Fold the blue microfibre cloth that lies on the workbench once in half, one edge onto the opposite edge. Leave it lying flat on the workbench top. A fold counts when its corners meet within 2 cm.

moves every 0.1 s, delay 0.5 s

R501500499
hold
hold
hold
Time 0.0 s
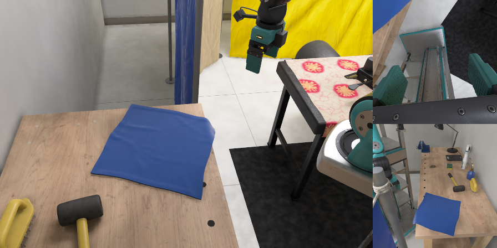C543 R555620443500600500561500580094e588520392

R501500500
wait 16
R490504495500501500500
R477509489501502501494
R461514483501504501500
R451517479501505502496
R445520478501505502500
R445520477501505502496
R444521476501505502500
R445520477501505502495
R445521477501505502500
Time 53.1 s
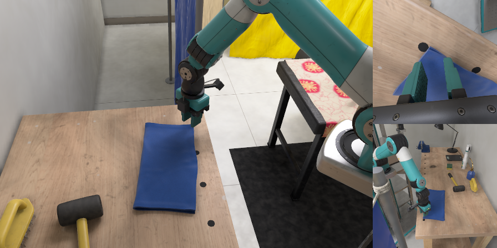C543 R508670437500600500571500430028e543556411

R526470486
R520478489
R511490494
hold
R501500500
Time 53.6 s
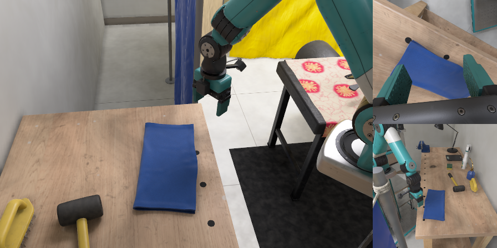C543 R521647429499600500571501430089e558536402

hold
hold
hold
hold
hold
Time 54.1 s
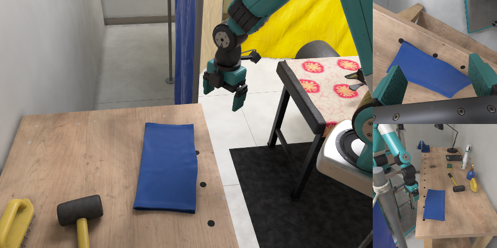C543 R528640426500600500571500430094e567528396

hold
hold
hold
hold
hold
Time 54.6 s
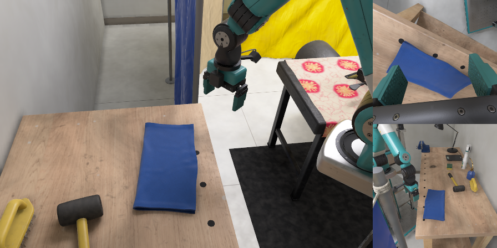C543 R528640426500600500571500430094e567528396

hold
hold
hold
hold
hold
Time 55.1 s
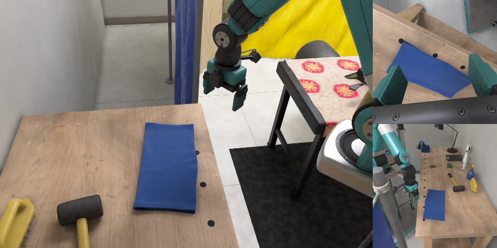C543 R528640426500600500571500430094e567528396

hold
hold
hold
hold
hold
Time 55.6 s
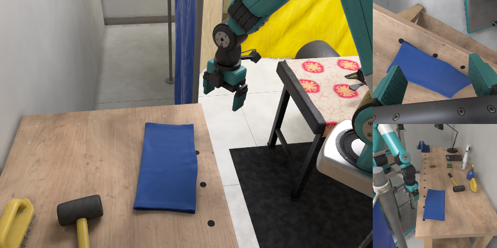C543 R528640426500600500571500430094e567528396

hold
hold
hold
hold
hold
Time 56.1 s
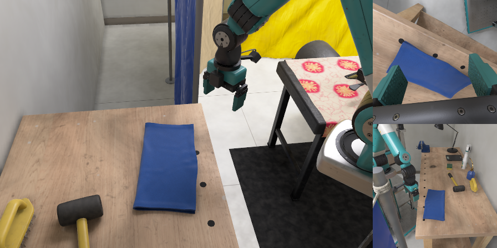C543 R528640426500600500571500430094e567528396

done
